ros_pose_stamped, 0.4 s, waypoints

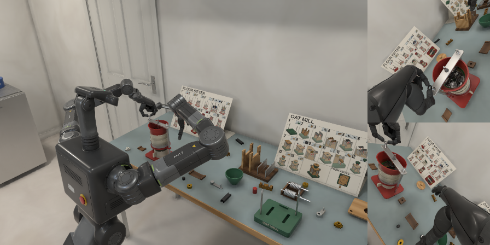R 489 -24 272, -2 1 -100, 91 42 -1, 96, tips 13 -27 114, 21 122 114, 4 122 115, -13 123 111, -29 119 91. L 524 297 244, -3 0 -100, -93 37 3, 3, tips 18 -34 106, 18 -59 108, 7 -45 64, -10 -43 58, -21 -41 52. Base. Camera -407 -965 991, 61 64 -46, 70 -71 -6
right_pose: {position: {x: 0.4887, y: -0.0244, z: 0.2718}, orientation: {x: -0.539, y: -0.842, z: 0.001, w: 0.009}}
right_gripper: {position: 0.0960}
right_thumb: {thumb_x: 0.0131, thumb_y: -0.0274, thumb_z: 0.1137}
right_index: {index_x: 0.0213, index_y: 0.1216, index_z: 0.1141}
right_middle: {middle_x: 0.0042, middle_y: 0.1221, middle_z: 0.1148}
right_ring: {ring_x: -0.0126, ring_y: 0.1227, ring_z: 0.1115}
right_little: {little_x: -0.0287, little_y: 0.1187, little_z: 0.0905}
left_pose: {position: {x: 0.5244, y: 0.2973, z: 0.2437}, orientation: {x: 0.562, y: -0.827, z: -0.009, w: 0.011}}
left_gripper: {position: 0.0028}
left_thumb: {thumb_x: 0.0180, thumb_y: -0.0338, thumb_z: 0.1064}
left_index: {index_x: 0.0182, index_y: -0.0587, index_z: 0.1079}
left_middle: {middle_x: 0.0067, middle_y: -0.0445, middle_z: 0.0641}
left_ring: {ring_x: -0.0097, ring_y: -0.0425, ring_z: 0.0576}
left_little: {little_x: -0.0215, little_y: -0.0409, little_z: 0.0519}
base: {forward: 0.0000, left: 0.0000, turn_left: 0.000}

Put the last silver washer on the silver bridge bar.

right_thumb: {thumb_x: 0.0150, thumb_y: -0.0282, thumb_z: 0.1129}
right_index: {index_x: 0.0213, index_y: 0.1218, index_z: 0.1133}
right_ring: {ring_x: -0.0125, ring_y: 0.1223, ring_z: 0.1118}
right_little: {little_x: -0.0289, little_y: 0.1186, little_z: 0.0906}
left_pose: {position: {x: 0.5240, y: 0.2974, z: 0.2385}, orientation: {x: 0.562, y: -0.827, z: -0.010, w: 0.011}}
left_gripper: {position: 0.0000}
left_thumb: {thumb_x: 0.0187, thumb_y: -0.0382, thumb_z: 0.1042}
left_index: {index_x: 0.0185, index_y: -0.0553, index_z: 0.1056}
left_middle: {middle_x: 0.0067, middle_y: -0.0446, middle_z: 0.0641}
left_ring: {ring_x: -0.0099, ring_y: -0.0419, ring_z: 0.0574}
left_little: {little_x: -0.0209, little_y: -0.0401, little_z: 0.0525}
base: {forward: 0.0001, left: 0.0001, turn_left: 0.000}
